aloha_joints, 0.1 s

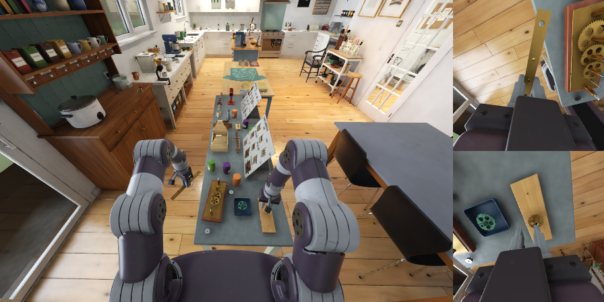R joints 3 30 36 101 3 13 4, 396 -207 103, 0 1 -100, -17 -99 -1, 23. L joints 5 46 22 77 0 35 -39, 518 232 124, 0 0 -100, -55 -83 0, 18. Torso joints 809. Base. Camera 26 0 868, 72 0 -70, 0 -100 0
[0.093, 0.797, 0.391, 1.340, -0.003, 0.615, -0.676, 0.19, 0.061, 0.521, 0.631, 1.757, 0.045, 0.231, 0.064, 0.24, 0.809, 0.000, 0.000, 0.000]

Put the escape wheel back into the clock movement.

[0.093, 0.796, 0.391, 1.341, -0.004, 0.615, -0.675, 0.07, 0.104, 0.536, 0.637, 1.751, -0.004, 0.216, 0.064, 0.24, 0.809, 0.000, 0.000, 0.000]
